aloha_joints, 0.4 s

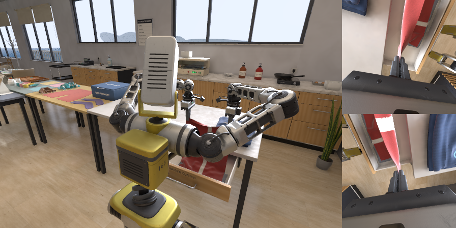R joints 134 44 -122 102 -61 83 -42, 434 -209 1030, 4 1 -100, 100 1 4, 2. L joints 120 21 -105 94 -64 83 -21, 432 45 1019, 4 -2 -100, -100 -1 -4, 2. Torso joints 350. Base. Camera -488 -366 1448, 80 47 -37, 51 -86 1
[2.095, 0.360, -1.834, 1.632, -1.114, 1.457, -0.374, 0.02, 2.335, 0.761, -2.134, 1.780, -1.072, 1.447, -0.735, 0.02, 0.350, 0.000, 0.000, 0.000]

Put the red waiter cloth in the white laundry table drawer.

[2.081, 0.389, -1.844, 1.765, -1.132, 1.402, -0.282, 0.01, 2.337, 0.820, -2.148, 1.915, -1.101, 1.415, -0.665, 0.04, 0.350, 0.000, 0.000, 0.000]
